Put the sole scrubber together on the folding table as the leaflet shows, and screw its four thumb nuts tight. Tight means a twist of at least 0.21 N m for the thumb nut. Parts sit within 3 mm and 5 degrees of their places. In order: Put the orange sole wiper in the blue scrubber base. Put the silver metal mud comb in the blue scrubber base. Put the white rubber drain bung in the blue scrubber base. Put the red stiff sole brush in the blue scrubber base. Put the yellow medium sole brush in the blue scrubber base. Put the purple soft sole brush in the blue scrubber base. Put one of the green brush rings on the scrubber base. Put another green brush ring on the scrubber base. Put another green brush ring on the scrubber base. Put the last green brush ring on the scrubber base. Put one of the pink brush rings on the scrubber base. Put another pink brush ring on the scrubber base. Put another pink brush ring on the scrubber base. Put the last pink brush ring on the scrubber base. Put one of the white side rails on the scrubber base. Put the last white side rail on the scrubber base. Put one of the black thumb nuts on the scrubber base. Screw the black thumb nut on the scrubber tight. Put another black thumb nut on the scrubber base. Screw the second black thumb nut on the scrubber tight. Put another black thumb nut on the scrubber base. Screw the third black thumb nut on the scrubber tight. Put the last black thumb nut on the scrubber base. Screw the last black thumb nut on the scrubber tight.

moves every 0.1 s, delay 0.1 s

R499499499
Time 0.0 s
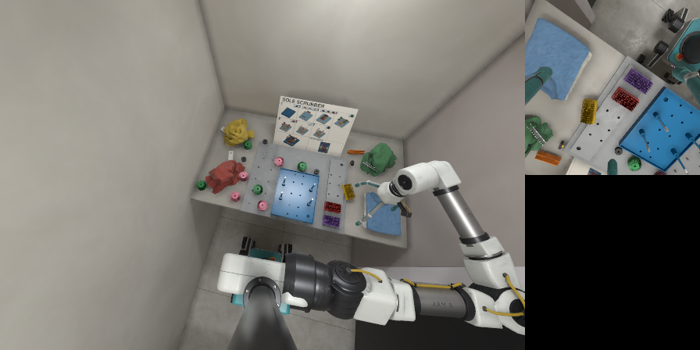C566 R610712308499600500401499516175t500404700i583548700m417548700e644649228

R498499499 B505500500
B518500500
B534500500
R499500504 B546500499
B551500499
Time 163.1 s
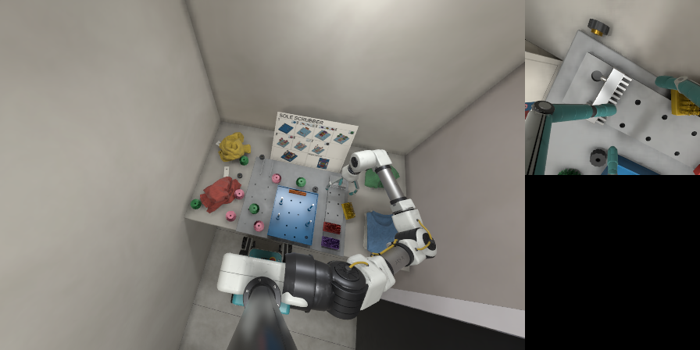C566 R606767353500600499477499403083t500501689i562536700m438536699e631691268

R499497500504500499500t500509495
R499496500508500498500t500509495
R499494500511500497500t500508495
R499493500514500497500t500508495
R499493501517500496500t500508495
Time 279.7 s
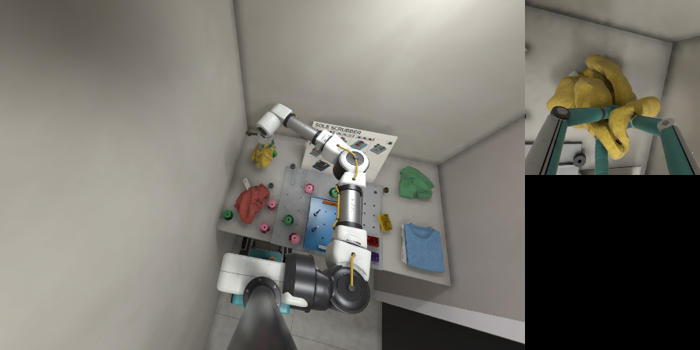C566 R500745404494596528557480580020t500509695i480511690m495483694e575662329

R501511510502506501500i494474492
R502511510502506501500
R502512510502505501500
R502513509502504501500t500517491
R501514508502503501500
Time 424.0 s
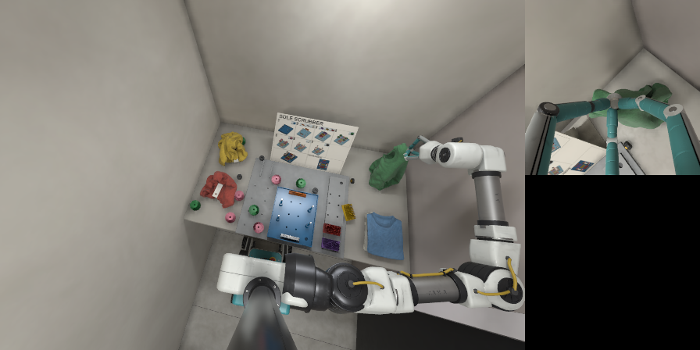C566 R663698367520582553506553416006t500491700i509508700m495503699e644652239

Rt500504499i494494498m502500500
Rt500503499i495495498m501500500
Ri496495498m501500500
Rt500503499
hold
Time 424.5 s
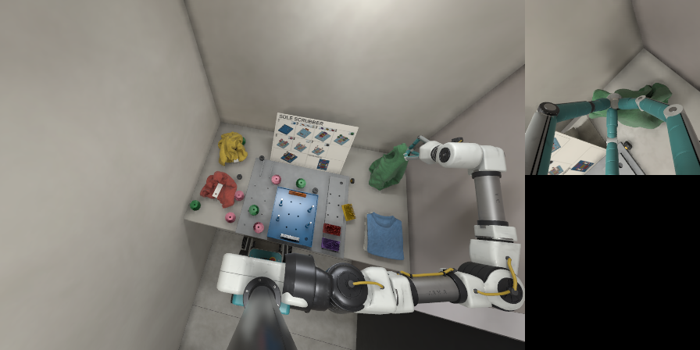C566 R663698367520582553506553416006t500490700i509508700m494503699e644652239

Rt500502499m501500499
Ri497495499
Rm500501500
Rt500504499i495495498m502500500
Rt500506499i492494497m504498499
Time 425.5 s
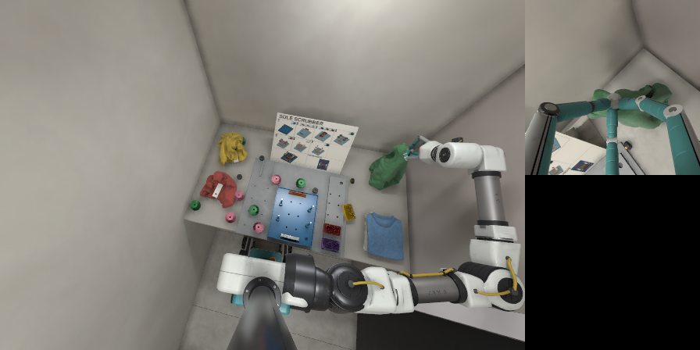C566 R663698367520582553506553416006t500491700i509508700m494503699e644652239

R500498500496500501500t500504499i495494498m502500499
R501498501494500502500t500505498i493494497m504499498
R502497503492500503500t500505499m503499499
R502497503490500503500
R503497503490500503500t500506498i491492496m505498498
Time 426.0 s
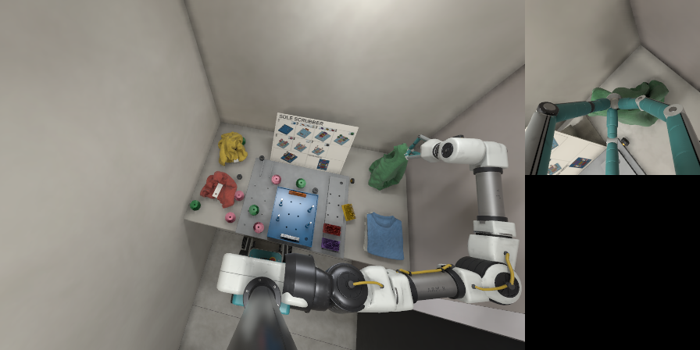C566 R664698367518586548506548413006t500491699i509508700m494503699e644652244

R503497503489500503500i493493497m504498499e496497529
R503497503489500503500t500504498i494494497m503499499
R502497503489500503500t500503499i495494498m501500500
R502498503489501503500
R503498503489501504500t500505499i493493497m503499499
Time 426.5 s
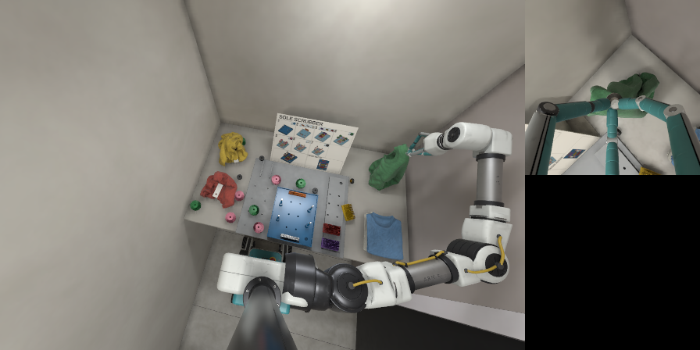C566 R665700368513593535504535406006t500491699i509508700m494503699e643653255

R503497503490500504500
R503498503490500503500
R503498503489500503500t500504499i494494498m502500500
R503498503489500503500t500503499i495494498m501500500
R502497503490500503500i496495498
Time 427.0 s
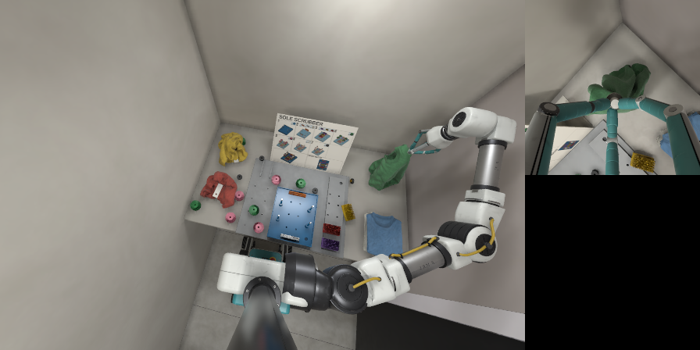C566 R667700369508598519502519402006t500491700i510508701m494503699e638651271

R502497502491500503500t500502499
R502497501492500502500m500501500
R501498501493500502500
R501498501494500501500
R500498500496500501500m501500499
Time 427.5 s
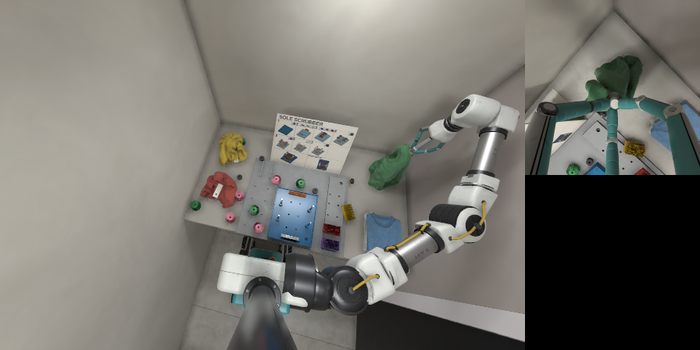C566 R668700369503600507501507400007t500490700i509508700m494504699e634648281

R500497500497500500500t500504499i495495498m502499499
hold
R498498499499500500500t500505499i494494498m503498499
Ri493494497
R498498498i494494497
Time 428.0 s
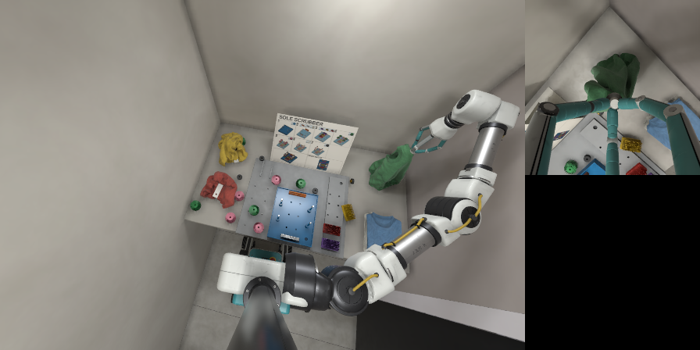C566 R669700369503600504501504400006t500490700i509508700m494503699e632647284

Rt500504499i495495498m501499500
Ri496495498m501500500
Rt500503499
Ri497495498m500501500
R498498498
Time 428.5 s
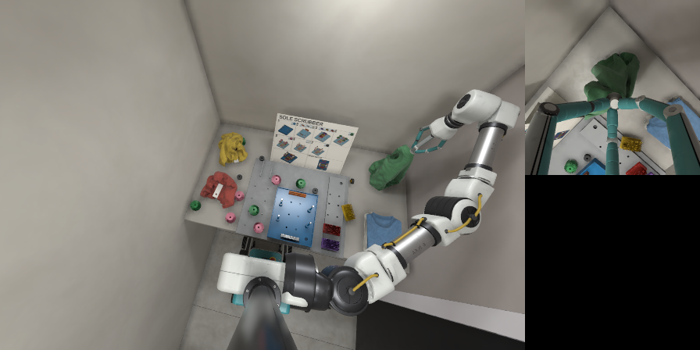C566 R669700369502600504501504400006t500490700i509508700m494503699e632646284

hold
Rt500502499i497496498
R498499498i497496499m500499500
hold
Rt500504499i495495498m502499499
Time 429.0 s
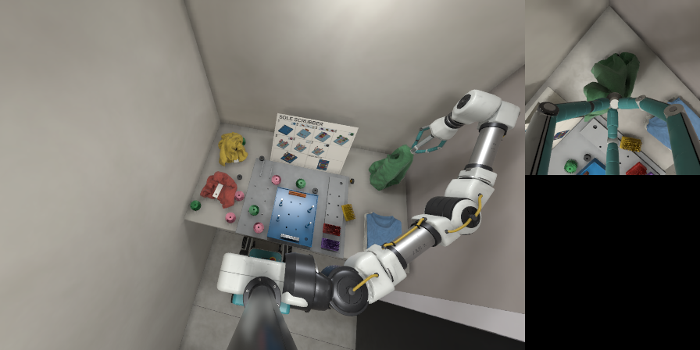C566 R669700369502600504501504400007t500490700i510508700m494504699e632647284

Rm503499499
Rm502499499
Rm501499500
Rt500503499i496496498
Rm499500500
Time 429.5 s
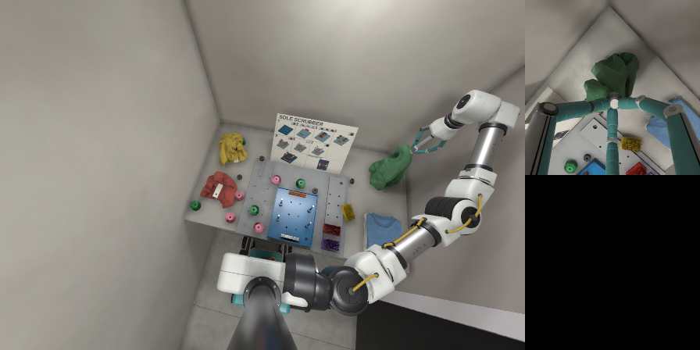C566 R669700369502600504501504400006t500490700i510508700m494503699e632647284

hold
hold
Ri497496499m501500500
Ri496495498m502499499
Rt500504499
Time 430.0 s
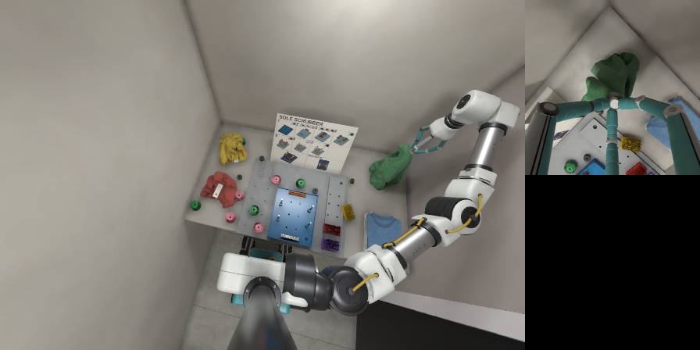C566 R669700369502600504501504400007t500490700i510508700m494503699e632647284

hold
Rm501500500
Rt500503499i496496498
hold
hold
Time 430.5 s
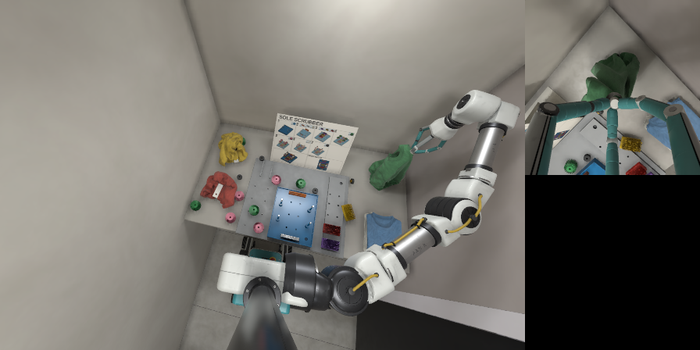C566 R669700369502600504501504400007t500490700i510508700m494503699e632647284

Rm501500500
hold
Rt500502499m500499500
R497492498501500499500i497496499
R496484498502500498500m500500499
R495473497504500497500t500504499i495495498m503499499
R493465496505500495500t500505499i493495498m504499499
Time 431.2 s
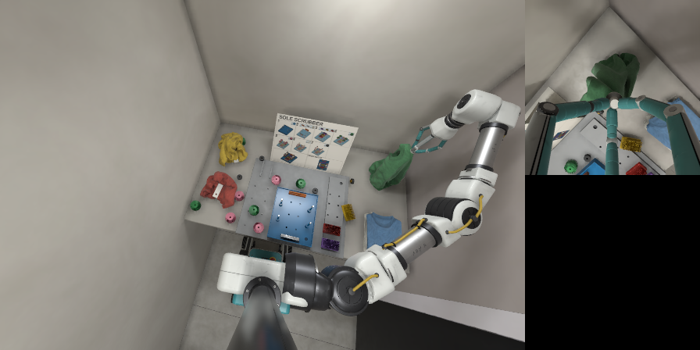C566 R668698368503600504501504400007t500490700i510508700m494503699e633646283

R493457496506500494500t500506498i492494497m504498499
R491452496507500493500
R491448497508500493500t500504498i494494497m502499499
R490448496507500493500t500503499i495495497
R492459497505500495500i496495498m501500500
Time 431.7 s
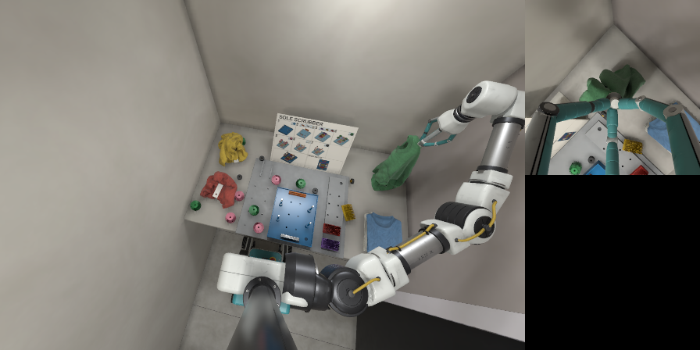C566 R667682368511599513502513401006t500491699i509508701m495503699e635642277

R494475498503500497500t500504499i494494497m502499499
Rt500505499i493493497m504498499
hold
R499498498
Rt500504499i494494498m502499499
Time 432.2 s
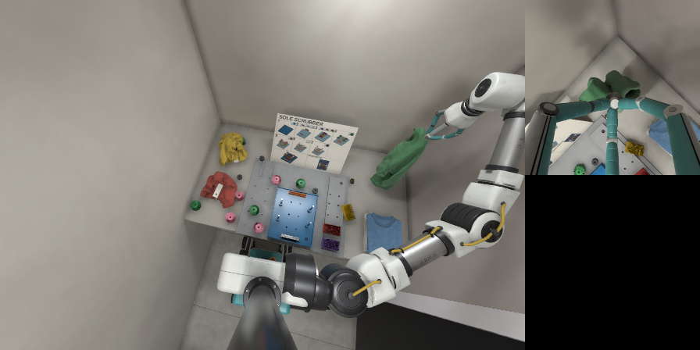C566 R666672368516597518503517402006t500490700i509508700m495502699e636639275

Ri495495498m501500499
Rt500503499i496495498
Rm500501500
Ri497496498
Rt500502499
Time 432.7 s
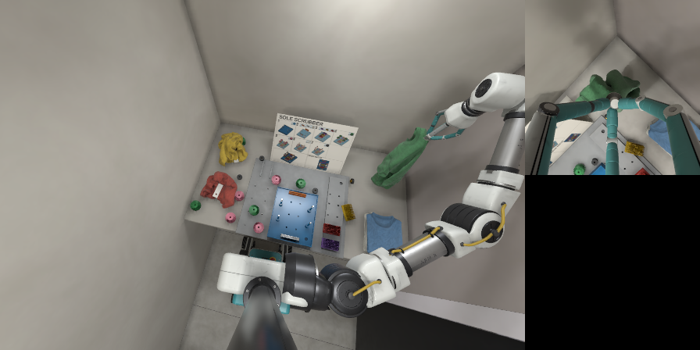C566 R666672368516597518503517402006t500490700i510508701m494503699e636639275

hold
Ri497496499
Rt500504499i494494498m503498499
Rt500506498i492493497m505497498
R498498499
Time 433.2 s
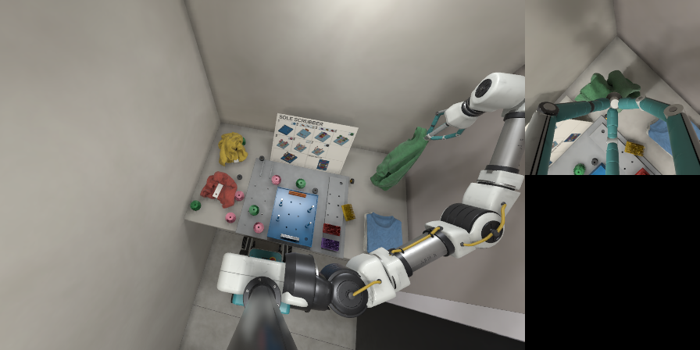C566 R666672368515597518503517402006t500490700i509508700m495503699e636639275

Ri493494497m503499499
Rt500504499i494494498
Ri495494498m502499500
hold
Rt500503499i496495498m501500500
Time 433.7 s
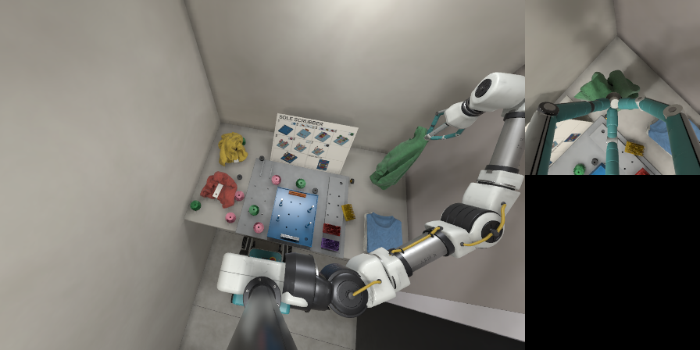C566 R666672368516597518503517402006t500490700i509508701m495503699e636639275

hold
Ri496496498m500500499
Rt500503499i497496498
hold
Ri496495498m501500500
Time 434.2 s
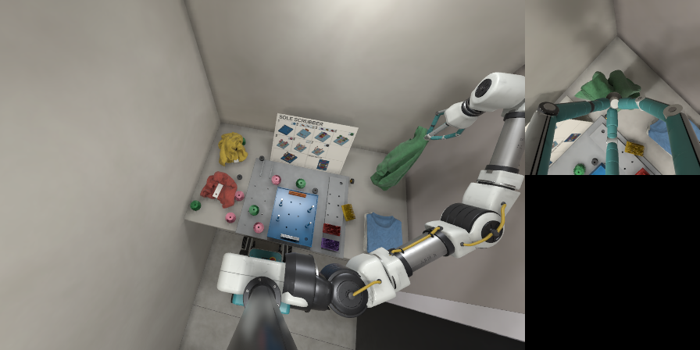C566 R666672368516597518503517402006t500490700i510508700m494503699e636639275

Rt500505498i493494497m504499499
Rt500506498i492493496m505498498
R499532500i492493497
R500583501
R500566500i491493497m504497499
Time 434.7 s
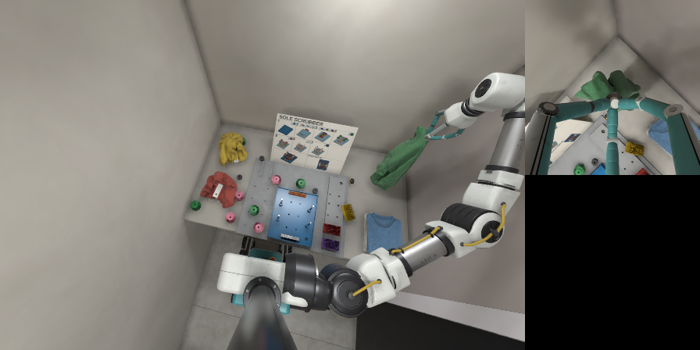C566 R666676369516597518503518402005t500491699i509508700m495503698e637643274

R501488498t500506498
R498463497m504498499
R496514496t500505499i494493497m503499499
R498532495t500504499i495493497m502500499
R503480497t500503499i496494498m501500500
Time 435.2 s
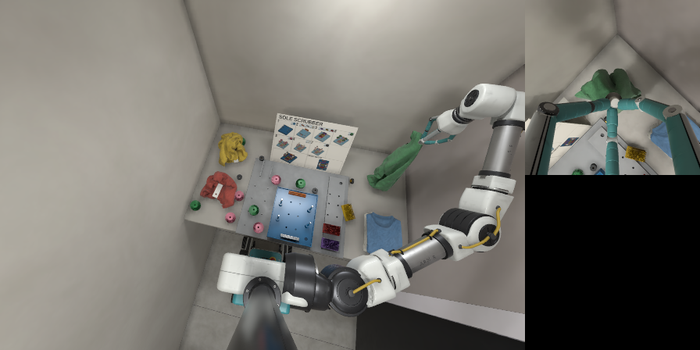C566 R666683369516597518503518402004t500491699i509508701m496502698e638644273

R503431498t500503499i497494498m500501500
R499432497m499501500
Rt500502499i497495498m499501500
R498489498
hold
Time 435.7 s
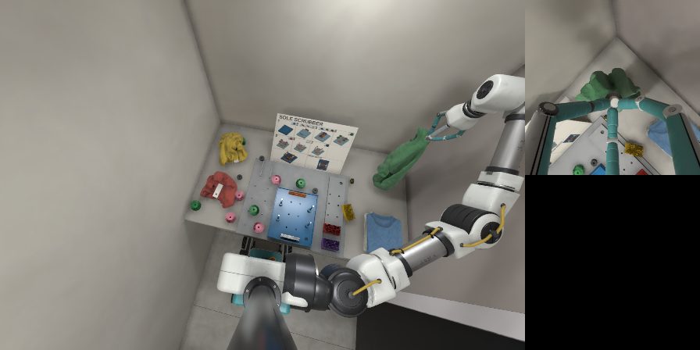C566 R667672368515597518503518402006t500490699i509508701m495503698e636640275

Rt500506498i494493497m503498499
Rt500508498i491492496m507496498
Rt500509497i490491495m507496497
Rt500507498i491491496m505497498
Rt500505498i493492496m502498499
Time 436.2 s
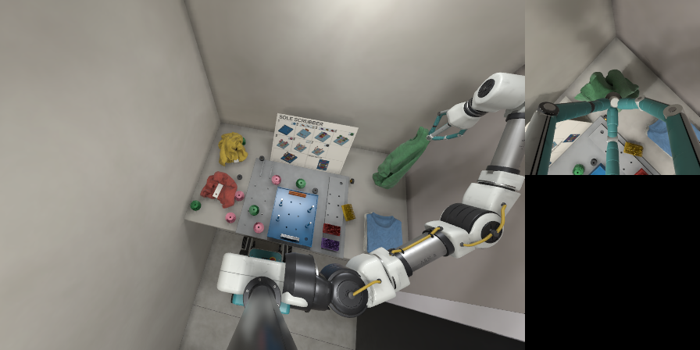C566 R667672368516597518503517402004t500491699i509508700m497502698e636640275

Rt500505499i494493497m501499500
Rt500504499
Rm501500500
Rt500504499i495494498m500501500
Rt500503499i496494498m499501500
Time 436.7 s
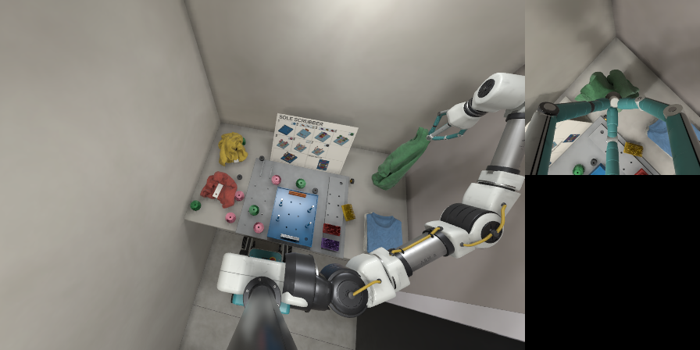C566 R667672368516597518503517402005t500490699i509508700m496502699e636640275

hold
Ri496495498
hold
Rm500499500
Rm501499500
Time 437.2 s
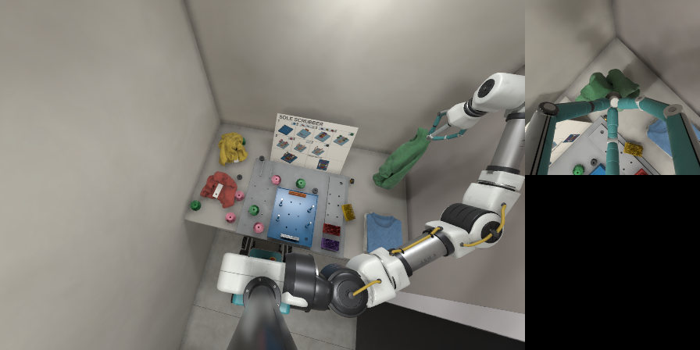C566 R667672368516597518503517402006t500490699i509508700m495503699e636640275

hold
hold
hold
Rt500502499i497495498m499501500
hold
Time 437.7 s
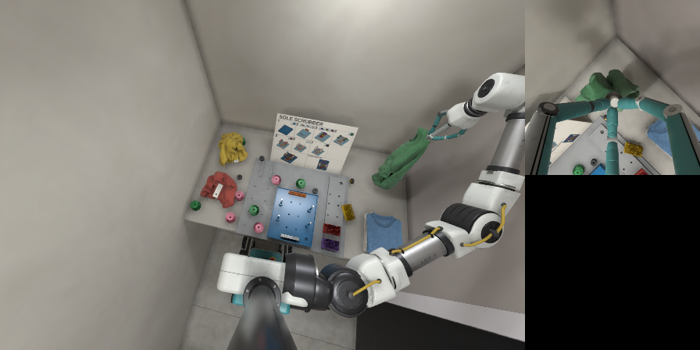C566 R667672368516597518503517402005t500490699i509508700m495502699e636640275

R498498499502500500500i497496498
R496499499504500500500t500505499i495494498m502499499
R495501499507500501500t500508498i491492497m506496498
R493502500510499501500t500509497i489491495m508495497
R493503500513499502500t500507498i490492496m505497498
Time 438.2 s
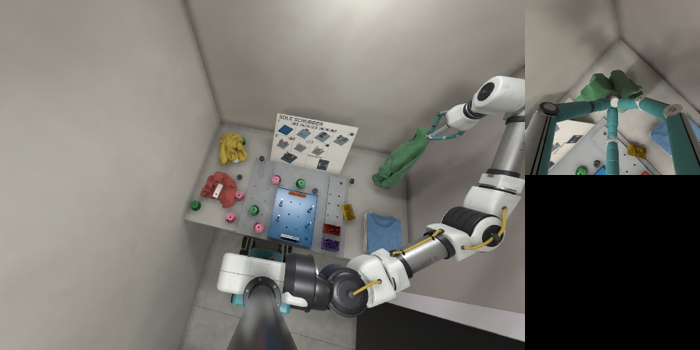C566 R666672368515596522503522402004t500491699i509507701m497502698e637641273

R493504500515499502500t500505498i492493496m502499499
R493504500517498502500t500504499i494494497m501500500
R493505500518498502500t500503499i495494497m499500500
R493505500518498503500i496494498m499501501
R493505500518498503500t500502499i496495498
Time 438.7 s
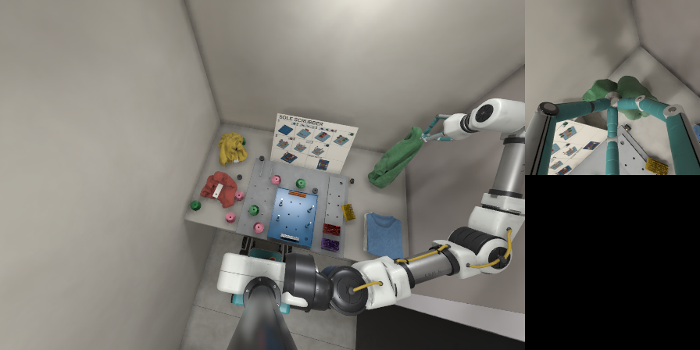C566 R664675371512589545504545411005t500490699i509508700m496502698e642648257

R493505500518498503500i497495498m499501500
R493505500518498503500t500502500
R492505500518498503500
R492505500518498503500t500505498i494493497m503498499
R492506500517498502500t500506498
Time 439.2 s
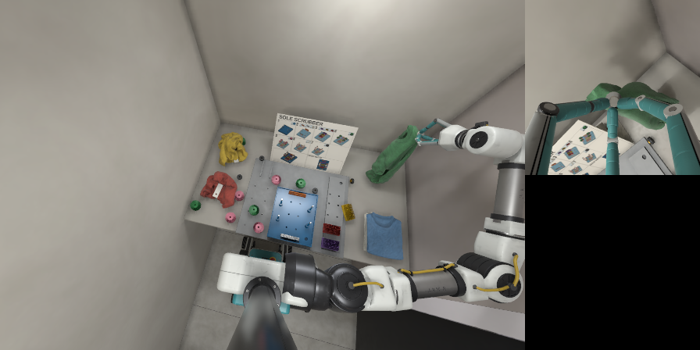C566 R661677373508575565504565424006t500490700i509508700m495503698e644651241

R493506500517499502500t500505499i495494498m502499500
R493506500517499502500t500504499i494494498
R494505500516499503500
R494504500514498502500t500503499i495495498m499500500e498500476
R495503501512498502500i496495498
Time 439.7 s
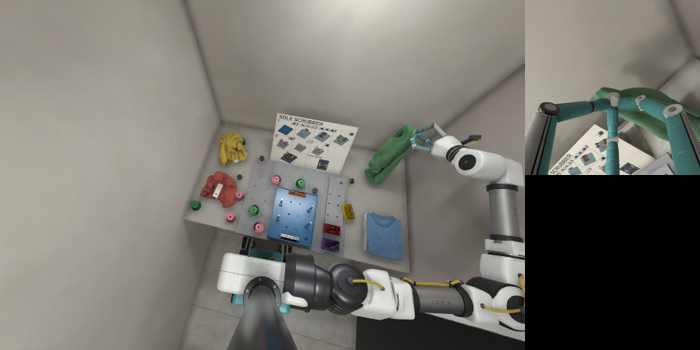C566 R659678375505559580503580441005t500491700i509508701m496503699e644650228

R496503501510499501500t500502499
R496501501508499501500i497495498
Rm499501500
R497499499503500500500
hold
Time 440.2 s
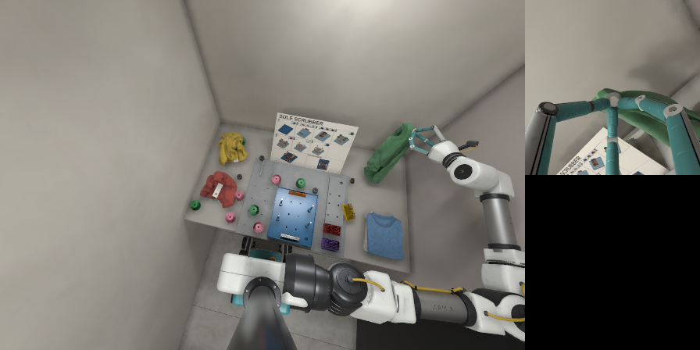C566 R658678375503551586503586449006t500490699i510508700m495503699e643649224

Rt500504499i495495498m502499500
Rt500505499i493494497m503498499
Rm504498499
R498498500t500504499i494494498m502499500
Rt500503499i495494498m500499500
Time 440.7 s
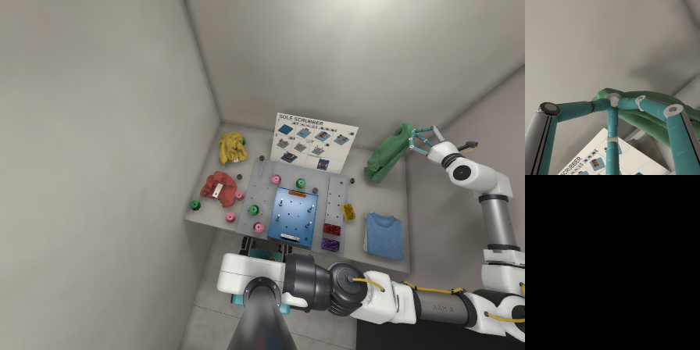C566 R658678375503551586503586449004t500491700i509508700m496502698e643648224

Rt500502499i496494498m499500500
Ri496495498m499501500
hold
Ri497496498m499501500
hold
